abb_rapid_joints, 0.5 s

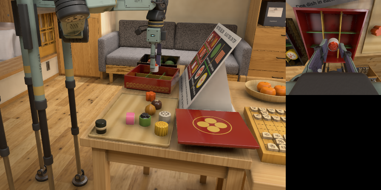R joints 71 108 -76 128 113 -89 64, 583 -18 860, 0 0 -100, -8 -100 0, 34. Torso joints 559. Base. Camera 751 -1067 1133, -18 91 -37, 98 21 2
MoveAbsJ [70.8,108.5,-76.4,127.8,112.6,-89.1,63.6], vmax, fine, tool0;
g_MoveTo 34.4;
Set_torso [558.5];
Set_base [0.0,0.0,0.0];

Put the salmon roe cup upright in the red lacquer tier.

MoveAbsJ [69.5,106.2,-81.3,130.6,108.0,-86.0,67.2], vmax, fine, tool0;
g_MoveTo 32.0;
Set_base [-0.1,0.0,0.0];
